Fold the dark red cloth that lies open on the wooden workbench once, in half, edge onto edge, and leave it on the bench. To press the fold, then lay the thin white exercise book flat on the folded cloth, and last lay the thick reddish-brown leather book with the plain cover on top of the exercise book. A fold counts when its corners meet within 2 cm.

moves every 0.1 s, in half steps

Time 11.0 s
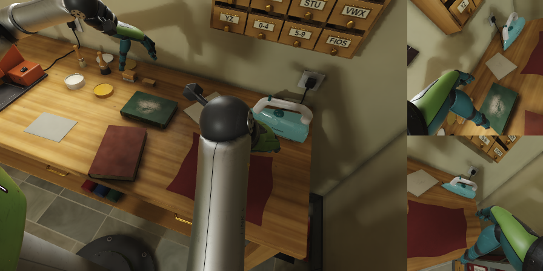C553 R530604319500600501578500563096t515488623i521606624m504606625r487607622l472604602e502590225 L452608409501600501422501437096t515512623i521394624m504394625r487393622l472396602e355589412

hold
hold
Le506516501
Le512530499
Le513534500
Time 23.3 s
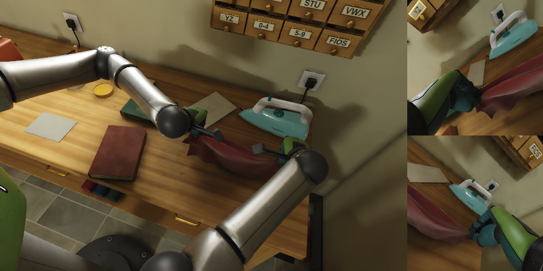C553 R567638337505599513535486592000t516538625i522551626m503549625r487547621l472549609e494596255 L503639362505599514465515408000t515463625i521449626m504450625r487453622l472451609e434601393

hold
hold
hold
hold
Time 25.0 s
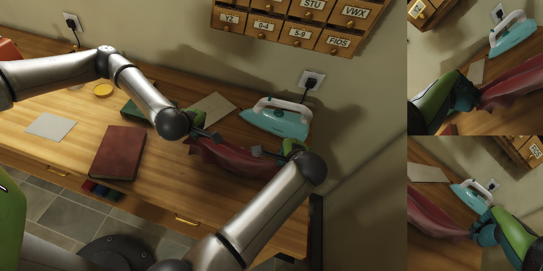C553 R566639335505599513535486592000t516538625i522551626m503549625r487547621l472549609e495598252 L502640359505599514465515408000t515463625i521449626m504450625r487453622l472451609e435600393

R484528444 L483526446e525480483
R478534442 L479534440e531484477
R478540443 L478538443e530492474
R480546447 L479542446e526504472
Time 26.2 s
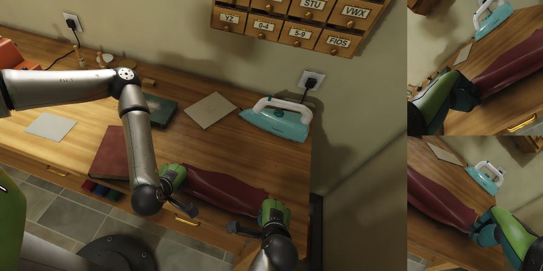C553 R555666303506599516535483592000t516538625i522551626m503549625r487547621l472549609e490624211 L491667328506598516465517408000t515463625i521449626m504450625r487453622l472451609e450604373

R495514487503500499500 L495514487503500499500e509504484
R499506497
hold
R500500500
hold
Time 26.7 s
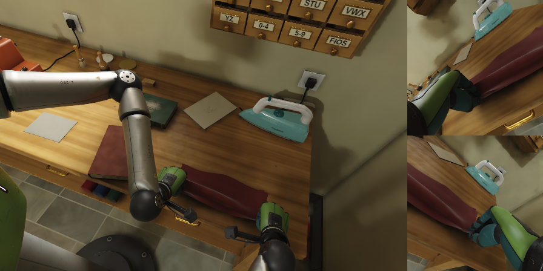C553 R554667302506598517535482592000t516538625i522551626m503549625r487547621l472549609e489625209 L490668326506598517465518408000t515463625i521449626m504450625r487453622l472451609e451604371

R500496496t500507498i499497499m501502500r499506501l499505501 L497496497t501493497i500504498m500497499r499495500l499495501
R497490492t500496499i500509500m500513500r499515501l498515501 L496492494t500504499i500491500m500488500r500489500l498486501e507486494
R497478492497500501500t500487500i500516501m501516500r500518501l500521500 L497480492497500501500t500512500i500485501m500487500r500482500l500481500e510476498
R497466497494500504500t500485500i500518500m500514500r501512500 L499470497495500502500t500514500i500483499m500485500e506470507
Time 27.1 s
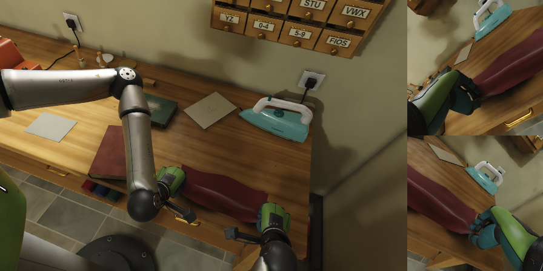C553 R554664301505599516535483592017t515530624i521562626m504562625r487563622l471566610e489624208 L490665325506599516465517408017t515470624i521438626m504438625r487439622l471435610e452602371

R492452507490500507500t500490500i500512499m500509500r501510499l501508499 L502458514492502503500t500509500i500489499m500491500r500490500l501493499e498456523
R482442520487500509500i500504499m500505500l501503499 L508452535492504503500r500494500l501495499e484450543
R464442545486500516500 L516464565495508502500e466456559
R451456563486502520500 L524484592500512500500e452464571
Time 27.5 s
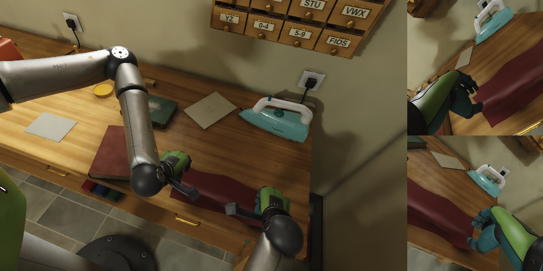C553 R548652307496600507536495593030t515524624i521569625m504569625r488570621l473572609e494617212 L492657335505599511460512409030t515476624i521430625m504431625r487431622l473428609e449592380

R454478556492502514500 L527496605500516500500e443470571
R466492540496500505500 L527498605501516498500e441472567
R480498519 L529498606503514499500e439476560
L527500605503514499500e438480553
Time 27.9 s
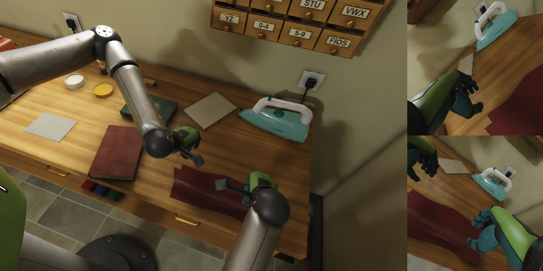C553 R541650314492600504537500593030t515524624i521569625m504569625r488570621l473572609e495616219 L499657359506599511450513414030t515476624i521430625m504431625r487430622l473428609e436586394

L525500604501516498500e438482549
L523500603502516496500e439486542
L524498606502514496500e441488537
L524496606501514498500e446490530
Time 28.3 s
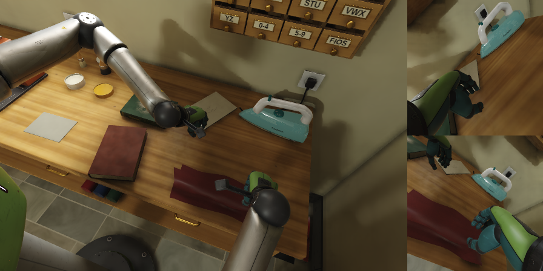C553 R541650314492600504537500593030t515524624i521569625m504569625r488570621l473572609e495616219 L504656382509599511441515421030t515476624i521430625m504431625r487430622l473428609e423583404

L525496604501514498500e453492525
L526496602503514497500e460494519
L526496602503514497500e467496515
L527496605501516498500e473496512
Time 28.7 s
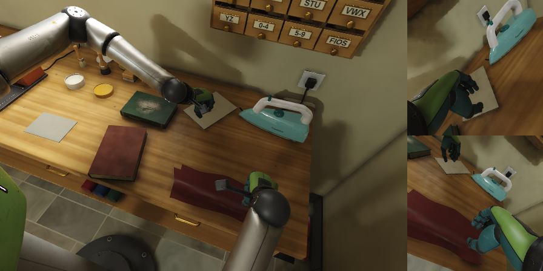C553 R541650314492600504537500593030t515524624i521569625m504569625r488570621l473572609e495616219 L510656404511599512432516428030t515476624i521430625m504431625r487430622l473428609e414581408

L528498603501516498500e481498509
L528498603501514498500e489502504
L527500600501514498500e500504500
L527504600502514496500e508506497
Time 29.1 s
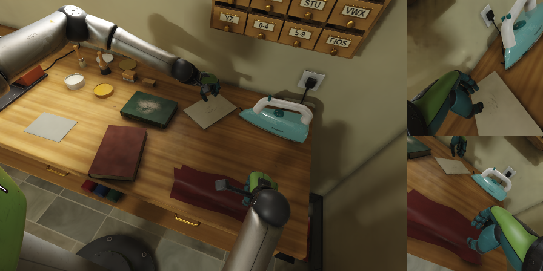C553 R541650314492600504537500593030t515524624i521569625m504569625r488570621l473572609e495616219 L516655427513599511425517437030t515476624i521430625m504431625r487430622l473428609e412581409

L524520588502510496500
L519538573503508499500
L515546549
L510542527
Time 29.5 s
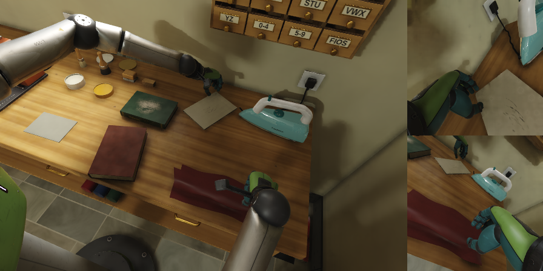C553 R541650314492600504537500593030t515524624i521569625m504569625r488570621l473572609e495616219 L520663441514598511422518441030t515476624i521430625m504431625r487430622l473428609e417585407

L505526509
L502510501
L500502500
hold
hold
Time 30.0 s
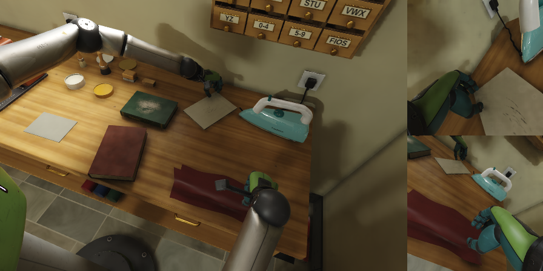C553 R541650314492600504537500593030t515524624i521569625m504569625r488570621l473572609e495616219 L520665442514598512422518441030t515476624i521430625m504431625r487430622l473428609e418588406

Lt515493500i501488501m500495502r500499500
Lt539476493i502469498m500478504r499488502l498496500
Lt549457478i504446487m500445497r498466501l494483498
Lt535444462i504443474m501432482r496442487l491467491
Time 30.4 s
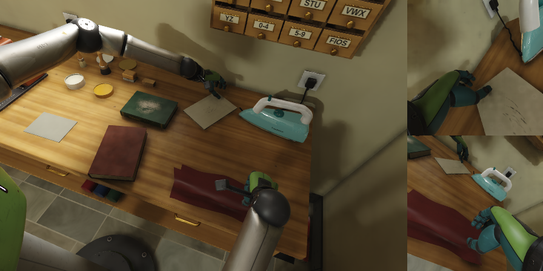C553 R541650314492600504537500593030t515524624i521569625m504569625r488570621l473572609e495616219 L520665442514598512422518440042t563445611i524385619m503389628r486405624l468416608e418588406

Lt502442456i503464478m501446475r497446479l491460481
Lt490463470i501484487m501477485
Lt493486488i501494493m500491492
Lt497500501i501501501m500505504r500495495l499494494
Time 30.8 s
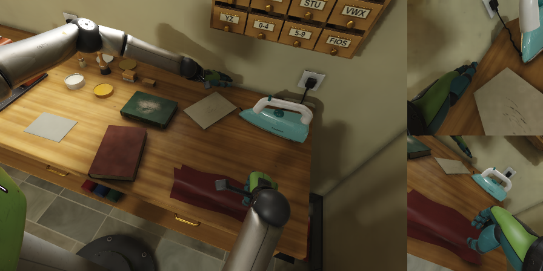C553 R541650314492600504537500593030t515524624i521569625m504569625r488570621l473572609e495616219 L520665442514598512422518440029t562399575i526359600m504351607r483361604l461382590e418588406

Lt496508511i502510509m500545520r501521513l500505504
Lt487514517i502524518m500595502r504577511l506544516
Lt478518515i501526518m501596454r507599473l514578495
Lt478515511i501519511m502555438r506569440l515569461
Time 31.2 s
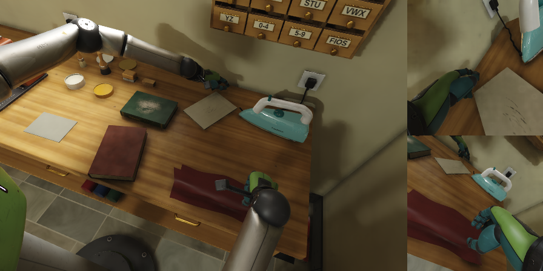C553 R541650314492600504537500593030t515524624i521569625m504569625r488570621l473572609e495616219 L520665442514598511422518440000t542416594i529384619m505458589r489455596l467449596e418588406

Lt485507503r503523448l515532454
Lt494502499i500504501l506504473
Lt499502500m500500497r500499494l501500493
Ri500501500 Lt500502500l500500497
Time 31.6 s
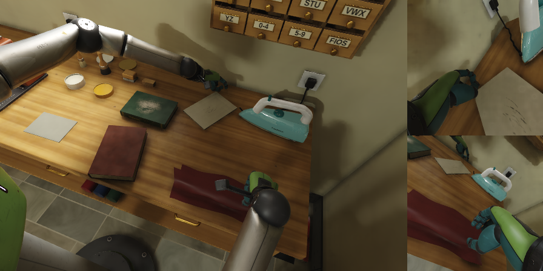C553 R541650314492600504537500593030t515524624i521569625m504569625r488570621l473572609e495616219 L520665442514598512422518440000t533421595i529391621m506460564r490462559l479463558e418588406

Rt514505500i500510501m500505502r500501501 Lt500502500r500500499l500499497
Rt539525492i502536497m500524504r499513503l498504500
Rt549545477i504560482m500557496r497539499l494519498
Rt534558462i505556474m500570480r496554489l490535490 Ll500500499
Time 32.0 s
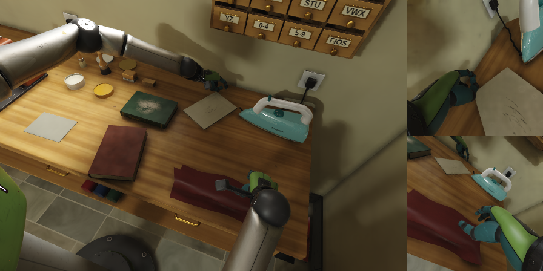C553 R541650314492600504537500593045t563556611i524619617m504613627r485598623l468585608e495616219 L520665442514598512422518440000t533422594i529391621m506460564r490462558l478462555e418588406

Rt500558457m500549479r496557474l491540480
Rt492536470i501515487m500521485l494529481
Rt490516487i500505495m500508492r500510492l499510493
Rt494503500i500498502m500496503r500499501l500502498
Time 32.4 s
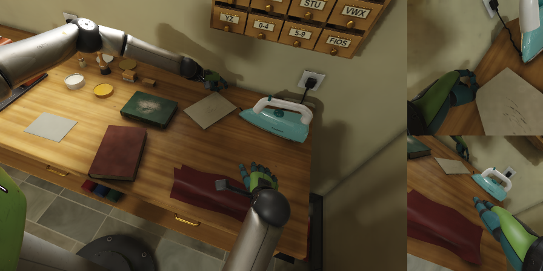C553 R541650314492600504537500593028t560602574i526642599m504649607r483641602l461619590e495616219 L520665442514598512422518440000t533422594i529391621m506460564r490462558l478462554e418588406

Rt494493510i502488511m501450520r502470518l501490507
Rt489486516i503480516m501402499r505420510l506455514
Rt482480516i502478515m501407456r507402469l514424490
Rt479484509i501484509m501448442r505435442l514434459
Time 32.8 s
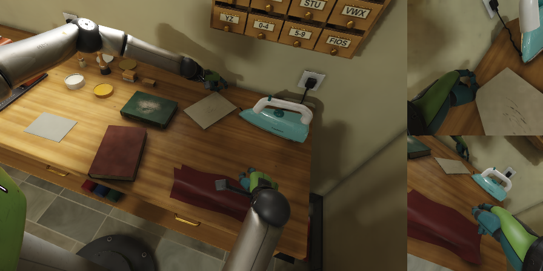C553 R541650314492600504537500593000t543586593i529619617m505543590r489543595l468550594e495616219 L520665442514598511422518440000t533422594i529391621m506460564r490462558l478462554e418588406

Rt487490506i500491505r502479452l514470455
Rt494496500i500493503l505496476
Rt499498501i500495503m500500494r500500494l501500494
R497502503t498498501m500501495r500500498l500500497
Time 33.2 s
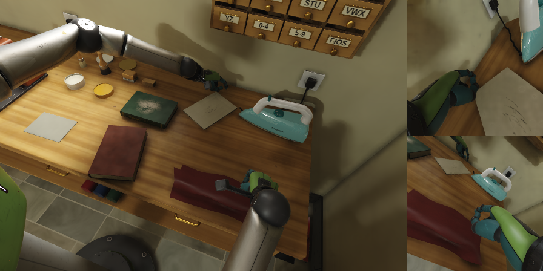C553 R541650314492600504537500593000t533579595i529610621m505539566r490537561l478537558e495616219 L520665442514598512422518440000t533422594i529391621m506460564r490462558l478462554e418588406

R480504506499500502500t500498501r500500498l500500497
R457506513496500500500t500499499r500500498
R432506519494498499500l500500498e498504495
R413508526492498498500r500501499l500501499
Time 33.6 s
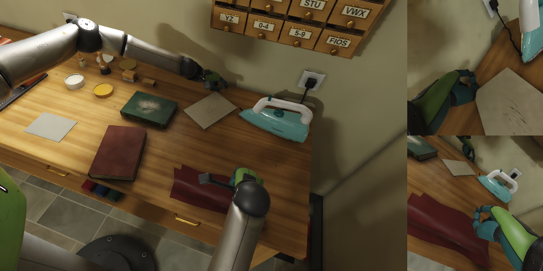C553 R530651318492600500536503593000t533578594i529610622m505540564r490537559l478537555e494617218 L520665442514598511422518440000t533422594i529391621m506460564r490462558l478462554e418588406

R405510525492498498500l500501499
R401512523491498500500
R401516525489498499500
R402514526489498499500
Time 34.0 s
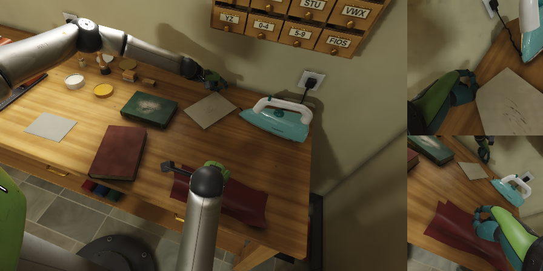C553 R509654323494600493535509593000t533578594i529610622m505540564r490538559l478538555e493620220 L520665442514598511422518440000t533422594i529391621m506460564r490462558l478462554e418588406

R405514525491498500500
R405514525492498498500
R417524523492498498500
R429536520494498499500e488516530
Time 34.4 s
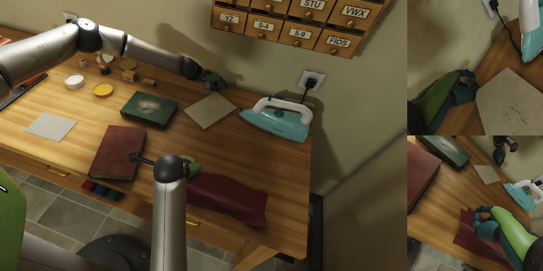C553 R489659328495599487534514593000t533578594i529610622m505540564r490538559l478538555e491624227 L520665442514598512422518440000t533422594i529391621m506460564r490462558l478462554e418588406

R449540514
R472534509
R488522503
R497508501
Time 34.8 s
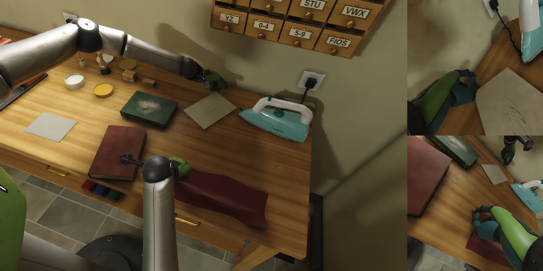C553 R484665330495599486534515593000t533578594i529610622m505540564r490538559l478538555e488627230 L520665442514598512422518440000t533422594i529391621m506460564r490462558l478462554e418588406

hold
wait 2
R500508500
R500518500
R500520500
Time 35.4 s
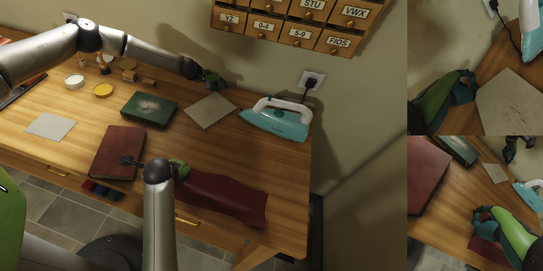C553 R484667330494599486534515593000t533578594i529610622m505540564r490538559l478538555e488628230 L520665442514598512422518440000t533422594i529391621m506460564r490462558l478462554e418588406

R502514501
R500508500
R501508498
R501506498i499501499
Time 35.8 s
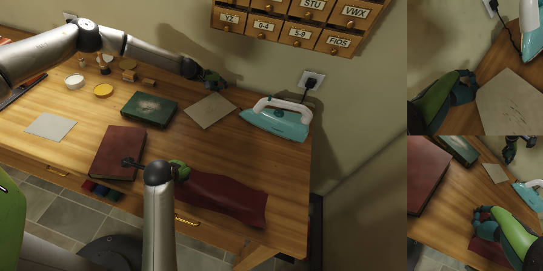C553 R484668330495599487534514593000t533578594i529609622m505540564r490538559l478538555e487629229 L520665442514598512422518440000t533422594i529391621m506460564r490462558l478462554e418588406

R501504498
R503504503
R506504507
R508504510
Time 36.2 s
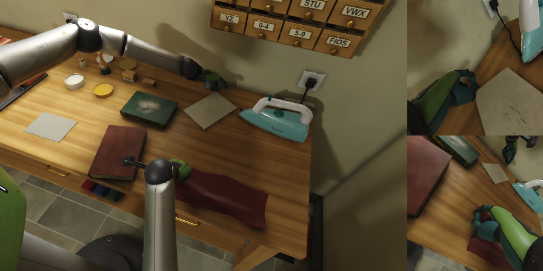C553 R485668331495599487534514593000t533578594i529610621m505540564r490538559l478538555e487629230 L520665442514598512422518440000t533422594i529391621m506460564r490462558l478462554e418588406

R510504511
R512504512
R512504512
R513502510
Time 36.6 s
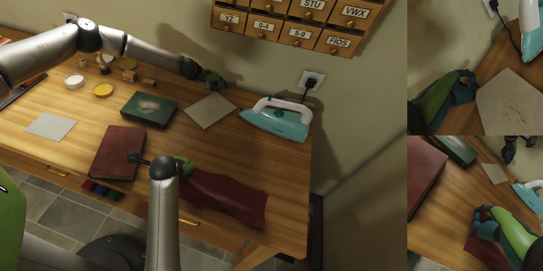C553 R487668334495599487533514593000t533578594i529610621m505540564r490538559l478538555e487628232 L520665442514598512422518440000t533422594i529391621m506460564r490462558l478462554e418588406

R514504508
R514504504i500500501
R513502501
hold
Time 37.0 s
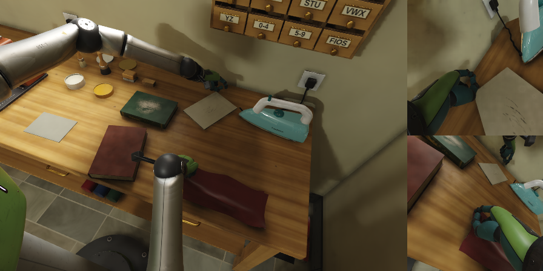C553 R490668335495599487534514593000t533578594i529611621m505540564r490538559l478538555e488627233 L520665442514598512422518440000t533422594i529391621m506460564r490462558l478462554e418588406

hold
Ri499499500
hold
R500498500500500500500
R500484500497500501500
R504468500i499499500
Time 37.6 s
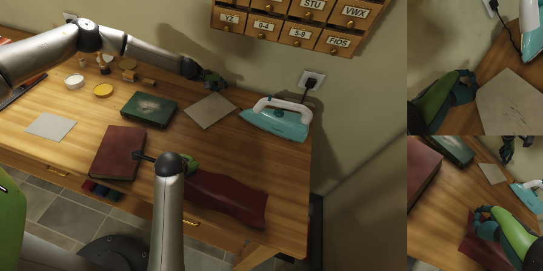C553 R490666335494599486534515593000t533578594i528610621m505540564r490538559l478538555e488627234 L520665442514598512422518440000t533422594i529391621m506460564r490462558l478462554e418588406

R525462494498500499500
R547464484i501500500
R553472485i501501500
R543482489
